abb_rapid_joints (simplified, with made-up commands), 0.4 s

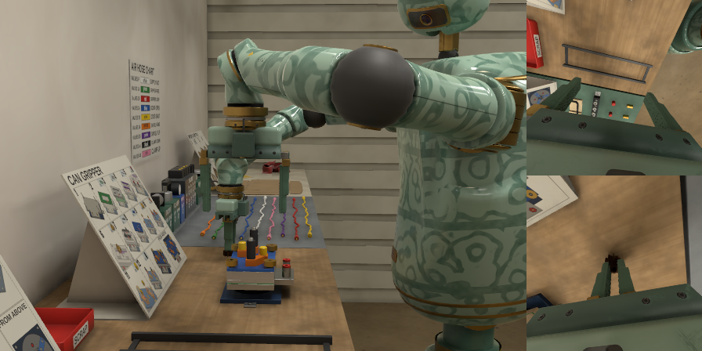R joints 100 42 -120 87 -106 74 -150, 520 -274 38, 1 0 -100, -12 -99 0, 13. L joints 105 56 -88 116 138 -119 13, 423 254 233, 1 1 -100, -100 -3 -1, 108. Torso joints 353. Base. Camera 324 1140 384, 8 -99 -12, -100 -8 0
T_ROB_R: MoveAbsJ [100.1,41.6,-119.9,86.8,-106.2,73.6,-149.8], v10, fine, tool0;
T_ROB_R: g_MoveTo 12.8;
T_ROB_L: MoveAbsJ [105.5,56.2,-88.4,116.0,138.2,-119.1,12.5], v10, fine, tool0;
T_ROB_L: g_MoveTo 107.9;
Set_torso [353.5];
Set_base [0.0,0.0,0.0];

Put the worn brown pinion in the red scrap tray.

T_ROB_R: MoveAbsJ [107.9,39.6,-117.5,89.1,-104.0,82.9,-142.3], v300, fine, tool0;
T_ROB_R: g_MoveTo 0.0;
T_ROB_L: MoveAbsJ [105.4,56.2,-88.4,116.0,138.2,-119.1,12.5], v10, fine, tool0;
